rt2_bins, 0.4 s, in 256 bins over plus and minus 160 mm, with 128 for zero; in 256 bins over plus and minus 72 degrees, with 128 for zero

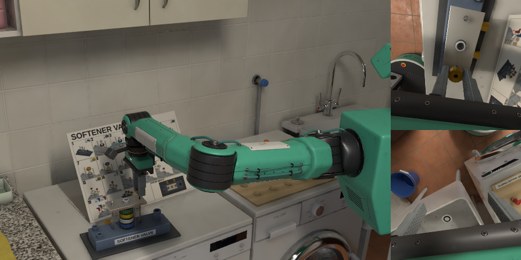R 460 -332 216, 0 0 -100, 0 100 0, 110. L 274 724 161, 1 0 -100, 97 23 1, 25. Base. Camera -1030 911 869, 90 -25 -37, -26 -97 2

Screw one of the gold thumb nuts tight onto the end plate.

0 128 128 128 128 128 128 0 128 128 124 128 128 128 228 128 128 128
